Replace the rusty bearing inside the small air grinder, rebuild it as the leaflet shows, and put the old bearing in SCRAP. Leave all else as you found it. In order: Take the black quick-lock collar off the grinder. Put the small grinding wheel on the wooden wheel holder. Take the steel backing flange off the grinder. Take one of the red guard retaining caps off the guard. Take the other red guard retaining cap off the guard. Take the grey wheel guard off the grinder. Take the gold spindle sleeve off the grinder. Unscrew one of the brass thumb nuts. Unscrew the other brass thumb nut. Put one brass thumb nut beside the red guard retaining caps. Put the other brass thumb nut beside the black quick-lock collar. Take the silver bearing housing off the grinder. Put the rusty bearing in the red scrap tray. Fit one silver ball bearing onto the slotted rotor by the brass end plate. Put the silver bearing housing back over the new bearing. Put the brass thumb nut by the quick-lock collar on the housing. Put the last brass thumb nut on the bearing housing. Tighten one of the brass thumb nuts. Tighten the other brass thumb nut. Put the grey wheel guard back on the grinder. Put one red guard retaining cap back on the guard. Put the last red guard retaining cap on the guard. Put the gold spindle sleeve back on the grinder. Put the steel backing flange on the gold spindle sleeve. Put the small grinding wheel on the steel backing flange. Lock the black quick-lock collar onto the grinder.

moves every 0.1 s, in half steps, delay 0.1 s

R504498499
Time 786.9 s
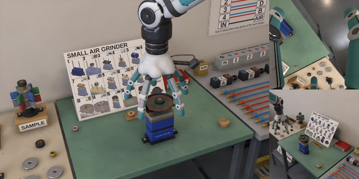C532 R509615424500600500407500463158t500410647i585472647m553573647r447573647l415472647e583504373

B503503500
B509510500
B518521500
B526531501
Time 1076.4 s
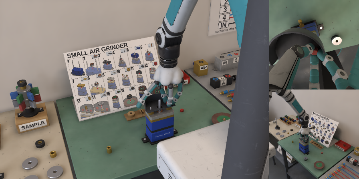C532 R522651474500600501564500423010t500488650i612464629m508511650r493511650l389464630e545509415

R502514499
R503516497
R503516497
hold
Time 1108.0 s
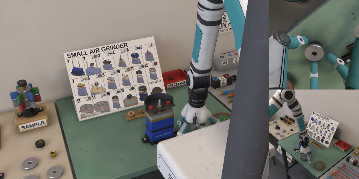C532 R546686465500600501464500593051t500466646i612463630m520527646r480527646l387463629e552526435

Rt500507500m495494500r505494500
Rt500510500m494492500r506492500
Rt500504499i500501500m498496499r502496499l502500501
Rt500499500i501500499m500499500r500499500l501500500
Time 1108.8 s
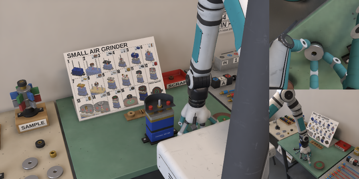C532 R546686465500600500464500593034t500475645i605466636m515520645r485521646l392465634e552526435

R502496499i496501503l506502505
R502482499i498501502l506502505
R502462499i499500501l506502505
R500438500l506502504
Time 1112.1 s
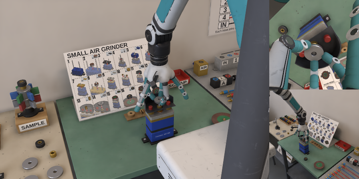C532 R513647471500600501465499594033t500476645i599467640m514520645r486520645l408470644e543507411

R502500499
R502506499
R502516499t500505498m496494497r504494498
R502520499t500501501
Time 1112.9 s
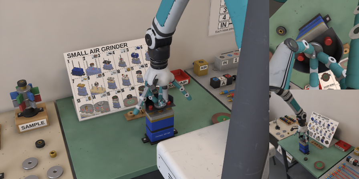C532 R513650472500600501465499594012t500486642i606465635m508511642r491511642l394465634e541509413

Rt500492505i499500501m505507505r495507505l506502504
Rt500495504i503499497m502504504r497504504l501500500
Rt500494505i506498495l494498496
Ri506498495l493498495
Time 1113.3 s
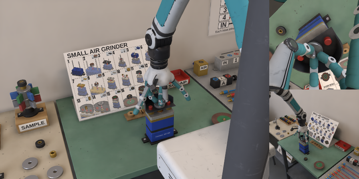C532 R513650472500600501465499594011t500487642i605466636m508511643r491511643l397466636e542509413

Ri504499497m503504504l494498496
R504508499t500491504i504499496m505507504r496507504l496499497
R504502499t500485504i503499497m509512504r492512504l496499497
R504498499t500481503i504499496m511515503r490515503l497499497
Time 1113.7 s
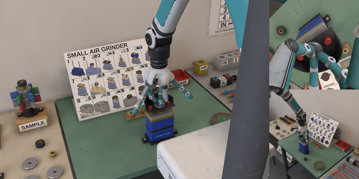C532 R513649472500600501465499594017t500483644i610464632m510513644r490514644l389464631e542508413

R503498497t500482503m510515502r490514502
R503492497
R503484497t500497501m503504501l497499497
R504476499m501501500r499501500
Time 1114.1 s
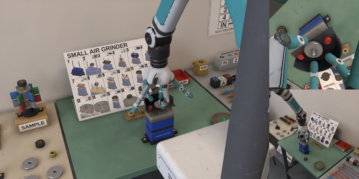C532 R513648471500600501465499594051t500466647i613463629m520527646r481527646l390464631e542508412

R504472499t500501500
R502470499
R502474499
R504484499
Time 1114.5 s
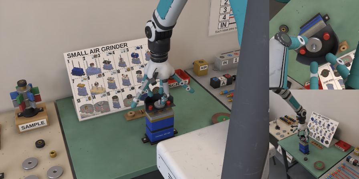C532 R513643471500600501465499594051t500467647i613463629m520527646r480527646l388464630e544505408

hold
hold
R502498499
Rt500488500i500500499m505506500r495506500l496499496
Rt500481503i491503507m507510503r493510503l501500501
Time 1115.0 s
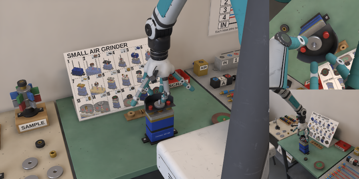C532 R513642471500600501465499594053t500465647i613464629m520528646r480528646l388464630e544505408

Rt500481502i490503509m507510502r493510502l510503509
Rt500480501i489503508m507510502r493510502l510503509
Rt500481499i489503508m508510501r493510501l511503509
Rt500482498i489504507m508510501r492510501l508503506
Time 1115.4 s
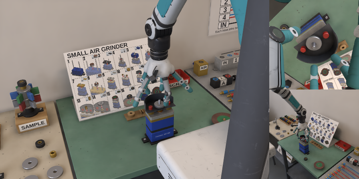C532 R513642471500600501465499594091t500439649i601467638m529540649r471540649l396466637e544505408

Rt500486498i489504507m508510500r492510500l504501503
Ri490504505m507511500r492510500l502501501
Rm507511499r493511499l502501501
Ri495502502m507511499r493511499
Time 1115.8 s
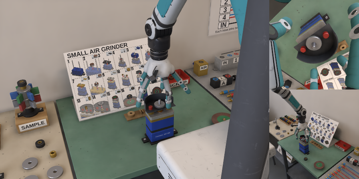C532 R513642471500600501465499594120t500426647i589471645m538553649r462552649l402468641e544505408

Ri495501502m508510498r493511498l504502502
Ri495501502m508510498r492510498l505502503
Rt500501500m508510497r492510497l505502503
R504496500i495502501m511515494r489515494l507502503
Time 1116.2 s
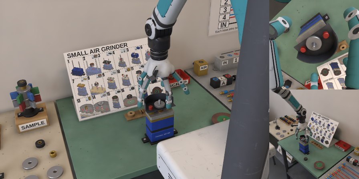C532 R513642471500600501465499594140t500425647i584473647m547565647r453564647l406470643e544505408

R519486503i496502500m511515493r489515493
R535478507498500501500i496501500m511515492r489515492
R564484513496500500500i495501500m510515491r490515491l505501501
R585496520495500498500i494502500m508512492r492512492l505501501
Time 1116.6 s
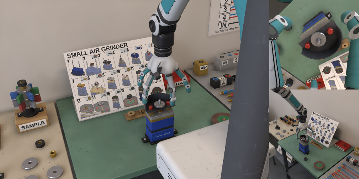C532 R523639474500600499465501594158t500426647i577475647m561584637r439584637l414472646e548504407

R596510524492500497500t500501499i494502500m507509493r493509493l506502501
R598522523492500497500t500501500i494502500m505507495r495507495l506502501
R595534522492500497500t500501500i493502500m504505496r496505496l506502501
R593538521494500496500t500501500i493502500m503504497r497504497l506502501
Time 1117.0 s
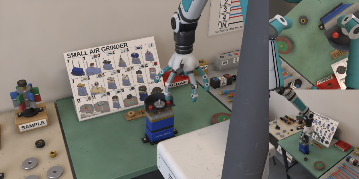C532 R541644478502600493465507593158t500427647i571477647m567593631r433592631l420474647e554507414

R590544520493500494500i494502499l506502500
R588548521491500495500t500501500i496501499l506502500
R585554520492500497500t500501499r499501499l506502500
R584558520494500496500t500502500l506502500
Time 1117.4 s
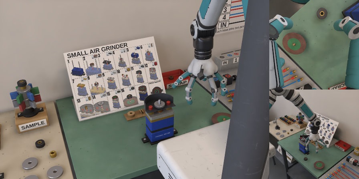C532 R562656483504599487465514593158t500429646i564479647m569595630r431595629l428477648e561514425

R578562518494500496500l506502499
R574566518494500496500l506502499
R564568515495500498500t500499500
R552566511497500497500t500499500l502501500
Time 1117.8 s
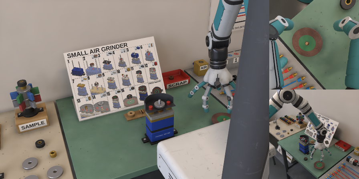C532 R575668487506598482465519592158t500430646i564479646m569595630r431595629l435479647e568526436

R533552506
R516538502499500498500
R504518500t500499500
hold
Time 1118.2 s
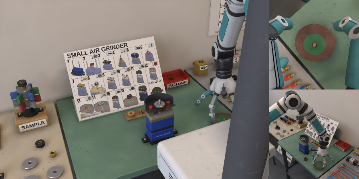C532 R580677488507598480465521591158t500429646i564479646m569595630r431595629l435479647e570533441

hold
hold
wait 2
R499500496
hold
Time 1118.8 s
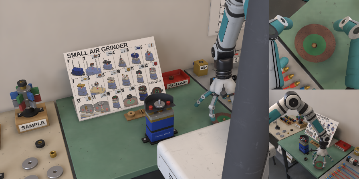C532 R580677488507598481465521592158t500428646i564479646m569595630r431595629l436479647e570533441

R499498498
R499498498
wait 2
R501514497t500501500
R501528497
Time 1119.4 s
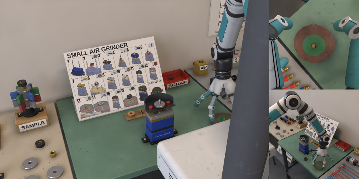C532 R579678488507598481465521592158t500428646i564479646m569595630r431595629l436479647e570534441

R501532497
R502528499
R501524497
R501516497t500501500
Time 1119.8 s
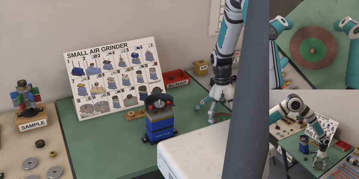C532 R579685488507598480465521591158t500429646i564479646m569595630r431595629l436479647e571538444

R501508497
hold
Rt500501499
hold
Ri493502500l507502500
Rt500501500
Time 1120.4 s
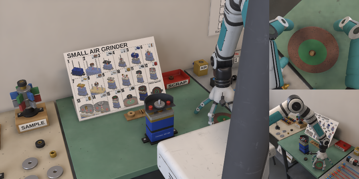C532 R580686487507598481465521592158t500431645i563479646m569595630r431595629l436479647e571539444

Ri493502500l507502500
Ri493503500l507502500
Ri493503500l507502500
Ri494502500l507502500
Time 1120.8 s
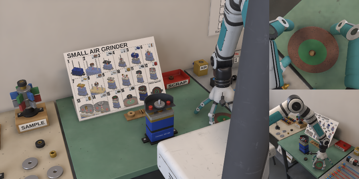C532 R580686487507598481465521592158t500431646i555482646m569595630r431595629l445482647e571539444

Ri494502500l507502500
Rt500499500i493502499
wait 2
R500498496t500496501
R502498495i494501500
R502498495
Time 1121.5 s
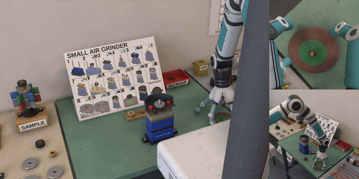C532 R580686487507598481465521592158t500428646i554484646m569595630r431595629l445483647e571539444

hold
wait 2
Rt500515501i485503499l517504498
hold
Rt500513500
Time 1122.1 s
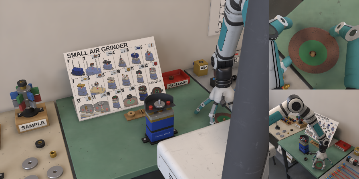C532 R580686487507598481465521592158t500434647i553484647m569595630r431595629l446484647e571539444

Rt500508498
Rt500506498l517502498
Rt500505498
Rt500505498
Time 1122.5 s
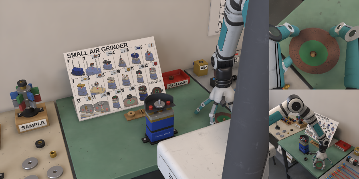C532 R580686487507598481465521591158t500445646i553484647m569595630r431595629l447485647e571539444

hold
hold
hold
hold
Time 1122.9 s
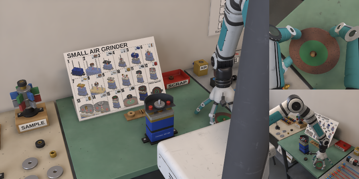C532 R580686487507598481465521591158t500449644i553484647m569595630r431595629l447485647e571539444

R499494498
R501490497
R501482497t500496502
R501476497t500497501
R500472500
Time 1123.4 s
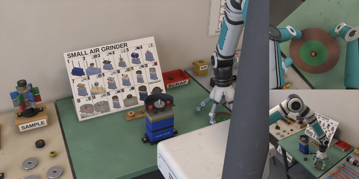C532 R580684487507598481465521592158t500448645i554485647m569595630r431595629l447485647e571536443

R500472500t500501499
R499482498t500504497
Rt500506497
hold
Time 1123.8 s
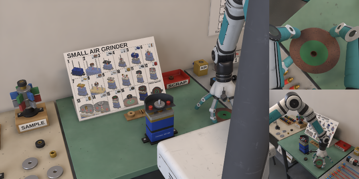C532 R580680487507598481465520592158t500449643i554485647m569595630r431595629l447485647e570534442

hold
R492476497t500495504
R480452493
R459432489t500494505
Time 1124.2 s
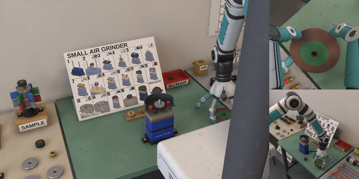C532 R579677487507598481465521591158t500449644i554486647m569595630r431595629l447486647e569531439

R439424483
R426422482t500502499
R421426480501500502500t500503497
R418430479
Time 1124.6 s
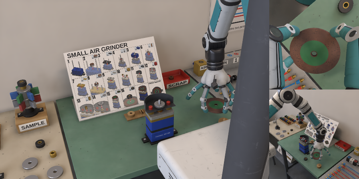C532 R565661483507598481465520592158t500445647i554486647m569595630r431595629l447486647e561519430

R414434479501500502500
R410440480
R407446477
R405452478501500502500
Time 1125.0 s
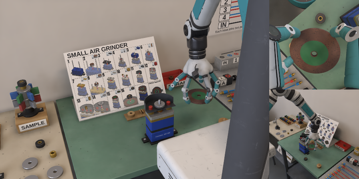C532 R546648479507598482465519592158t500447645i554486647m569595630r431595629l447486647e553511421

R404458476
R402470475501500502500
R402480477
R416498480
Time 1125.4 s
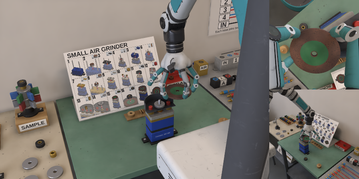C532 R525641474507598483465518592158t500447645i554486647m569595630r431595629l447486647e545509415

R438514484
R468526491
R490526497501500502500
R502516499
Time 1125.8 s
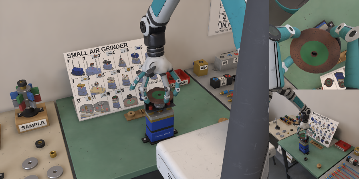C532 R513644472507598483465518592158t500447645i554486647m569595630r431595629l447486647e540512417

hold
hold
hold
hold
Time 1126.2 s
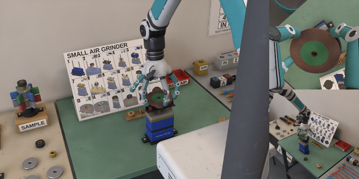C532 R513646472506598483465518592158t500447645i554486647m569595630r431595629l447486647e540512417

R504498500
hold
hold
R504498499
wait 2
R504500499
R506504498
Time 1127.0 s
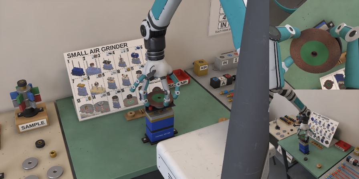C532 R514646472506598483465518592158t500447645i554486647m569595630r431595629l447486647e540512417

R504506499503502501500
R504508499
R503504497500500500500t500499501
Rt500500501
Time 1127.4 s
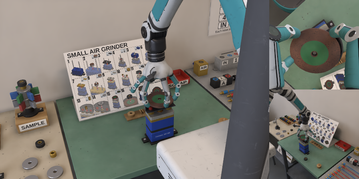C532 R514648472506599484465517592158t500447645i553485647m569595630r431595629l449485647e540512418

Rt500503500
Rt500506498
Rt500507497
R502498499t500504497
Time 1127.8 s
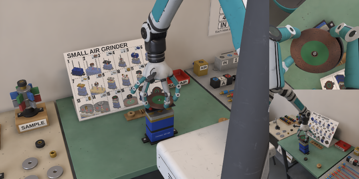C532 R514648472506599484465517592158t500450644i554485647m569595630r431595629l448485647e540512418

R502506499t500500499i484502498
R502512499
R502514499
R502510499
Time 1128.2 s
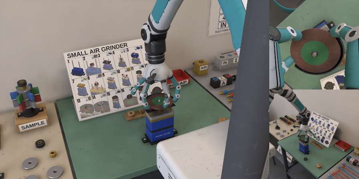C532 R514650472506599484465517592158t500451643i554486647m569595630r431595629l448486647e540514419

R504504499
hold
hold
Rt500482504i512496500l487496500
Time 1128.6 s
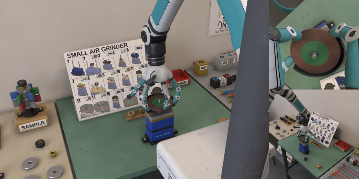C532 R514651472506599484465517592158t500451643i554486647m569595630r431595629l448485647e539514419

Rt500477504i518494499l482494499
Rt500479503i518494498l482494499
Rt500489500i510496498
Ri499499500l500499499
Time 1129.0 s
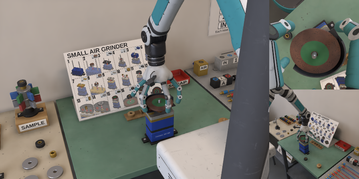C532 R514651472506599484465517592158t500429647i570480647m569595630r431595629l432480647e539514419

Ri494500501l504500500
Rl505500500
Rt500501500i496500500
Rt500503500
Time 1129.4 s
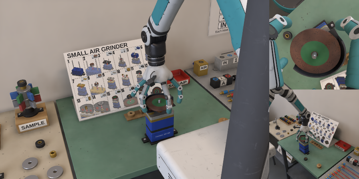C532 R514651472506599484465517592158t500426646i566480647m569595630r431595629l435479647e539514419

hold
hold
R502490499t500492500i544485486m482475517r518475517l456485486
R502480499t500495500i548484482m480472517r520472517l452484482
R504464499t500501500m480473514r520473514
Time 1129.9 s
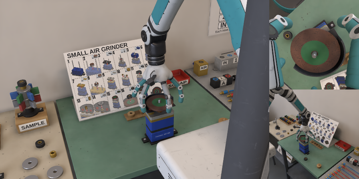C532 R514649472506599484465517592158t500423646i597469640m557578642r443579642l403468640e540513418

R504450500t500506500m488483505r513483505
R510450504m492489501r509488501
R517458510503500501500t500502500m493490500r507490500
R526468516m493491500r507490500l499500500
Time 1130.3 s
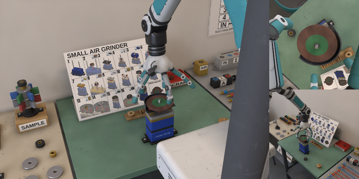C532 R515640473506599485465516592129t500429647i612464629m543560647r457559646l388463629e543509414

R533474519t500501500m493491500r507491500
R537478517503500501500t500503500m493491500r507490500
R542480513t500506500m493490500r507491500
R544482508t500509500m493490500r507490500
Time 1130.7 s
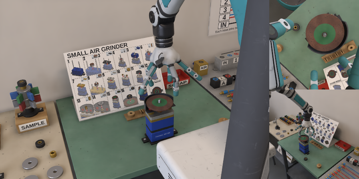C532 R523635477505599486465514593109t500432647i612464629m535549647r465548646l387463629e547507412

R545484506503500501500t500509500m493490500r507490500
R546488501t500509500m493490500r507490500
R545492495504500500500t500508500m493490500r507491500
R545500488t500509500m493490500r507491500
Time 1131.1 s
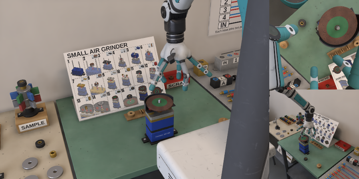C532 R532633477504599488465512593083t500443647i612464629m527538647r473537646l387463629e551504410

R543506483503500501500t500509500m493491500r507491500
R539514480503500501500t500510500m497496500r502496500
R532520478t500511500m497496500r502496500
R527528476503500501500t500512500r501498500
